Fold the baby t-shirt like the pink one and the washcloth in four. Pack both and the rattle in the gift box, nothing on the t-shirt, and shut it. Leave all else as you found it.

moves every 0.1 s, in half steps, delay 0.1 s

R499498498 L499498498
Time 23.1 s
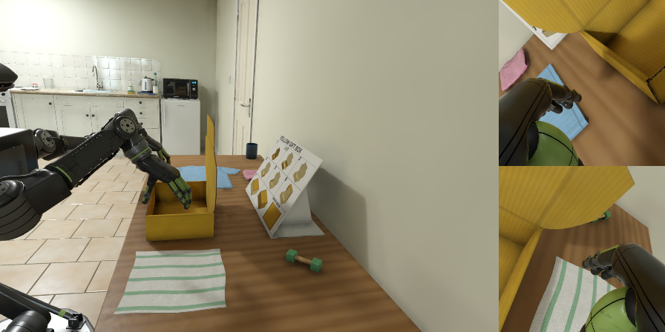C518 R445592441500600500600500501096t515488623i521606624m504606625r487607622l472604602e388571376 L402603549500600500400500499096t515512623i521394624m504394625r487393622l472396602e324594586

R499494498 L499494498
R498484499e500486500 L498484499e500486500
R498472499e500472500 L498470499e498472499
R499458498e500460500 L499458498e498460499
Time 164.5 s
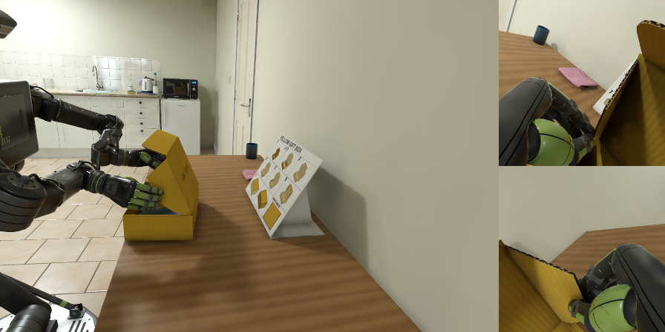C518 R435591452581537546554485417000t517543623i521557627m504557625r487561621l472551609e389568378 L423592521591538482474515405000t514457623i521448625m505449624r488447621l472450609e349569575

R498498499500500500500 L498498499500500500500t501497499i500505499m500501500l501497500
Rt496506498i500484495 Lt501499500i499504499l500501500
Ri499482493 Lt500498500l500499500
Rt497508497i499484494 Lt501496499i499505498m500501500l500498500
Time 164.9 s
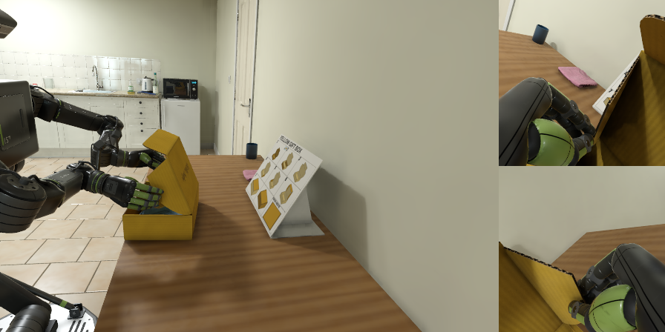C518 R435590451581536546554485417000t516542624i521555627m504556625r487561621l472551609e389568378 L423593521591538482474515405000t515457623i521447626m505449625r488448621l473449609e349569575

Ri498486494 Lt501494498i500506498m500502499
Lt501495498l500502500
L502490501499500502500t500500499i500501499m499497500r499496501l498499501
L504480501498500506500t500514501i500490501m499489501r499485501l499489502e499496504
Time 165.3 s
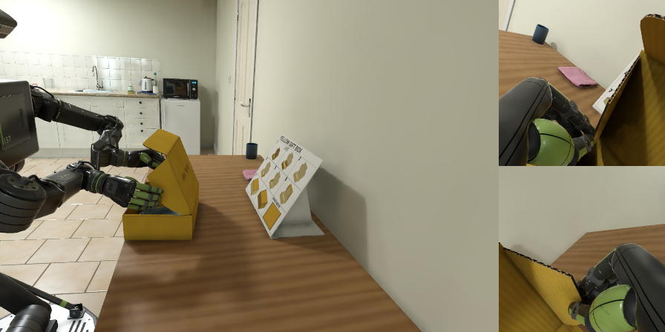C518 R435590452581536546554485417000t516541624i520554626m504555624r487561621l472551609e389568378 L423593521590538482474515405000t515457623i521448626m504450624r488448621l473448609e349569575

Ri500485494m500499499 L506470502497500510500t500527502i500476500m500473501r499474501l499475501e494498505
L508470507499502512500t500527502i501475500m500477501r500479500l501476500e492502506
L514466510499502512500i500478499l501484499e491500508
L517466513498502514500i499486498m500491500r500493499l502491499e494500505
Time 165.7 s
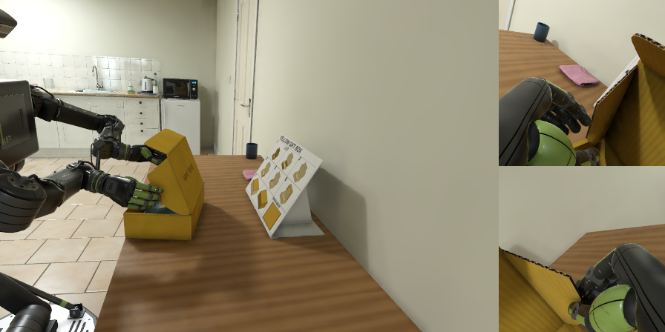C518 R435590452581536546554485417000t516540624i522554626m504555624r487561621l472551609e389568378 L425588522588544481473512404036t515479625i521428626m504428626r487426623l471428611e348568576

L520464516498500514500i499491498l501493499e497498503
L520468518498500514500i500496498e499492504
L513476512497502510500i501500499
Rt498511496i498486495m500500501 L505486506i501503500
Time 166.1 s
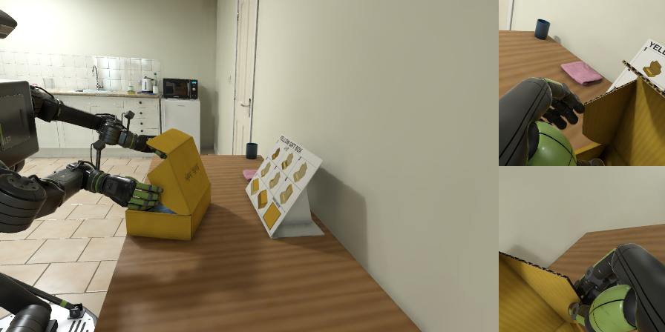C518 R435590452581536546554485417000t515540624i522553626m504555624r487561621l472551609e389568378 L429582525582553479471507404056t515486625i520413624m504420626r487419622l473418610e347568577

Li501504501
Li501505501
Ri498487495 Li501506501
Li501506501
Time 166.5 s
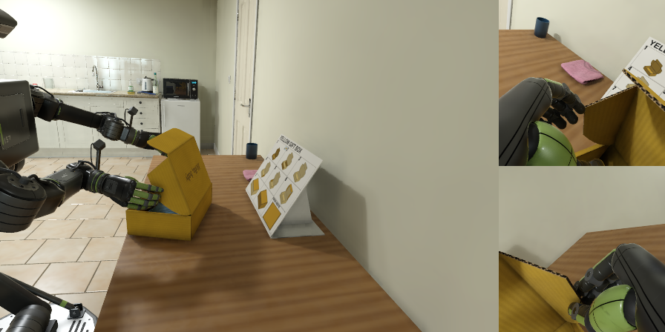C518 R435590452581536546554485417000t516540624i522553627m504555625r487561621l472551609e389568378 L429580526581554479471506405055t515486625i521414624m504419626r487419622l473417610e347567578

Li501506501
hold
Li500504500
Li500503500
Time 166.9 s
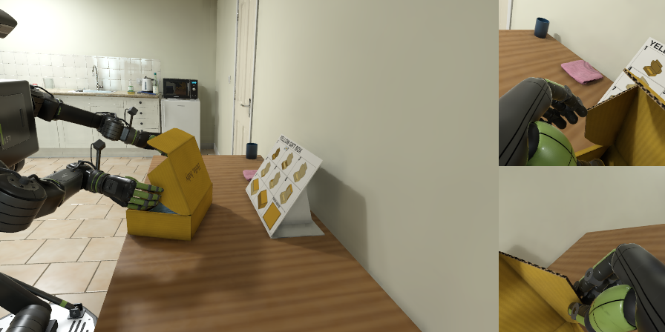C518 R435590452581536546554485417000t516540624i523553627m504555625r487561621l472551609e389568378 L429580526582554479471506405052t515486625i521420625m504419626r487419622l473417610e347567578

hold
hold
R496504501t497510496 L496498499t500501500i501501500m500499500r500499500l500499500
R488496497t499505499i498494498e493508494 L492496500t500503500i501498500m500498500r500498500l500498500
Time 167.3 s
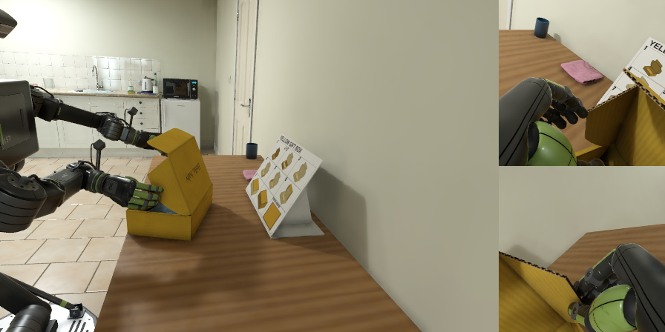C518 R435590452581536546554485417000t516540624i523553627m504555625r487561621l472551609e389568378 L429580526582554479471506405052t515486625i521421626m504419626r487419622l473417610e347567578

R479484492t500499500i500501500e487514486 L484494504
R475472486497496503500t500498500i500503500m500503500r500503500l500503500e483510478 L479492507499504502500i500498500
R476462483495494509500t500496500i501505500m500505500r500505500l500505500e481502472 L480492511501508502500i499499500
R482454476491490518500t500488500i501513500m500511501r500512500l499516500e479490458 L485484523503520505500
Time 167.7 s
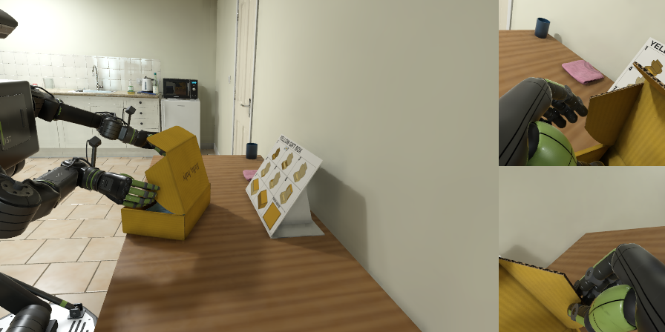C518 R432587450580537547555485418002t516539624i523555627m504556625r487561621l473551609e387570375 L427580526581554477470506405056t515489625i522419626m504418626r487417622l473415610e345566579

R487448473486484525500t500477500i499522499m500517500r500521501l500525500e481470451 L489478530502530507500
R489446472484480527500t500476500i499525499m500520500r500519502l499524501 L489476532502534509500
R489452474485482525500i498517499m500514500r500514501l500515500 L488478526500530506500
R492470483491490516500m500510500r500503500l501509499 L492484514501520504500
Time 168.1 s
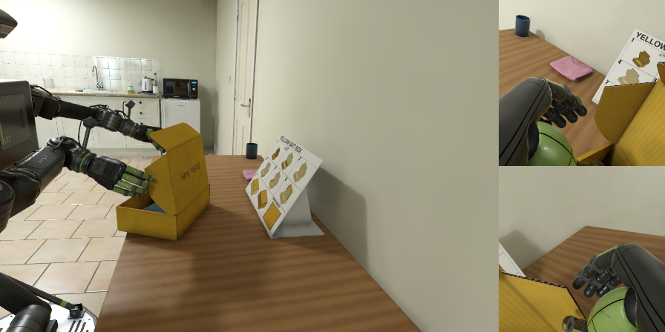C518 R429578445568554550565488425040t516519625i522575626m504573625r487581622l472575610e383564365 L424576531573558464452506412057t515489625i521418626m504417626r487417622l473415610e334559588

Rm500505500r500499499l501506499
hold
hold
R496498501500500500500 L519500512500508500500
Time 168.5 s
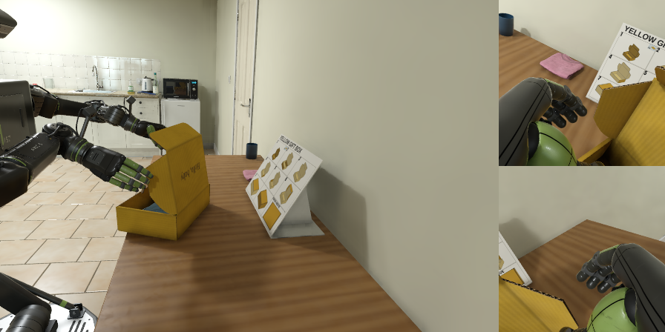C518 R428574443561561551569490429057t515511624i521583626m504582625r487584622l473585609e382560362 L423575533568560458444505417057t515489625i521418626m504417626r487417622l473415610e329556591

R494498500499500502500 L539500524502516501500
R498496501501502504500 L548498529502520501500
R499496502501502504500 L549498527501522502500
R497498503499502504500 L549498525501522502500
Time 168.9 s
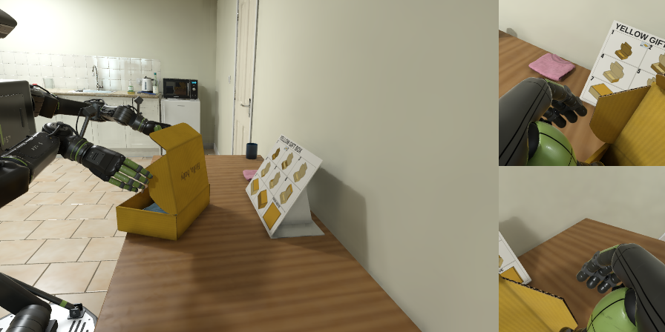C518 R427574443560562551569491428057t515511624i521583626m504583625r487584621l473586609e382560363 L430575536563561452437505423057t515489625i521418626m504417626r487417622l473415610e328554592

R495498503499502504500 L547498524502520501500
R496498505501502504500 L546500522502518501500e518484497
R502498509501502504500 L547498516502516501500
R511500518 L540496497500510500500
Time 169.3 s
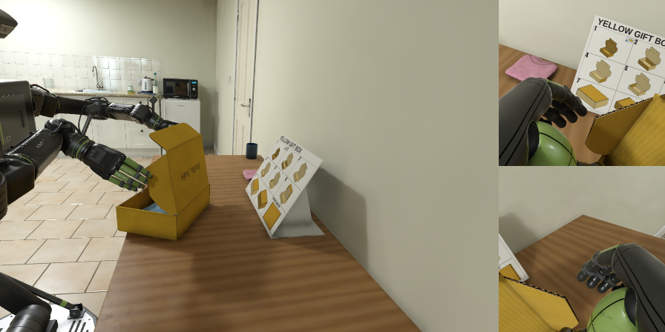C518 R427574444559564550568493427057t515511624i521583626m504583625r487584621l473586609e384560365 L440576541554562443425505434057t515489625i521418626m504417626r487417622l473415610e330552592

R522502525 L531498478
R523502528 L524502467
R521502523 L522502469
R511500512e509496513 L512500481
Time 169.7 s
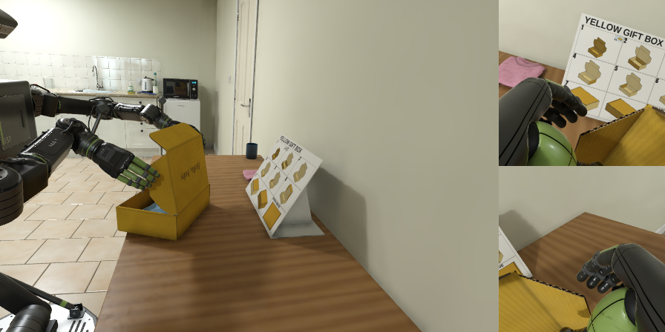C518 R431575449558564549568494427057t515511624i521583626m504583625r487584621l473586609e387561370 L448576538551562441422504437057t515489625i521418626m504417626r487417622l473415610e337552589

R503498503
hold
hold
hold
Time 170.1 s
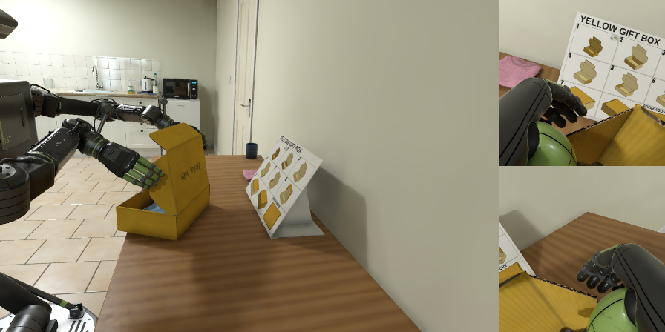C518 R433575451559564549568494427057t515511624i521583626m504583625r487584621l473586609e389561372 L450576536552562441423504437057t515489625i521418626m504417626r487417622l473415610e339553587

hold
Rt500506500i500495500m500495500r500495500l500496500 Lt500496500i500505500m500506500r500505500l500504500
R498498499
Rm500495500r500495500l500496500 L498496499i500505500r500505500
Rt499504500i500495500m500495500r500495500l500496500 Lt500496500i500505500m500506500r500505500l500503500
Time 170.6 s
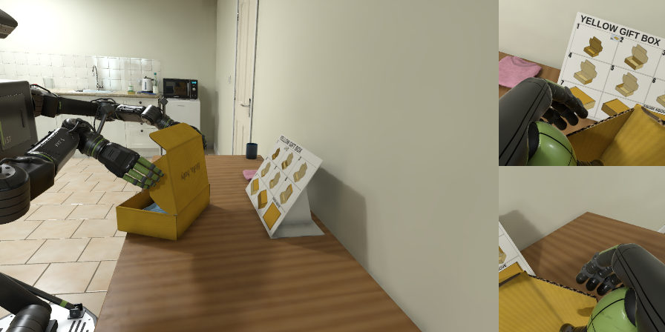C518 R433575451559564549568494427048t516516624i521579626m504579625r487579622l473582609e389561372 L450576536552562441423504437049t515486625i521422626m504422626r487421622l473419610e339553587

Rt499504500i500494500m500495500r500495500l500496500 L498496499t500496500i500505500m500506500r500505500l500503500
Rm500495500r500495500l500496500 Lt500496500i500506500m500506500r500505500l500503500
Rt500504500i500494500m500495500r500495500l500496500 Lt500495500i500506500m500506500r500505500l500503500
Rt500504500i500494500m500495500r500495500l500496500 Lt500495500i500506500m500506500r500505500l500503500
